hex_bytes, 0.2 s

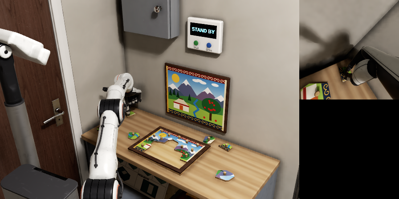R -168 921 1717, 0 100 5, 14 -5 99, 0, tips 21 51 176, 23 79 179, 9 61 101, -14 58 90, -30 56 81. Base. Camera 952, -2 45 90, 100 5 0

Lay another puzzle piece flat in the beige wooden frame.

8008087F0800800800FFF8008008008008008008018047C88018007D280680A7E0800800800
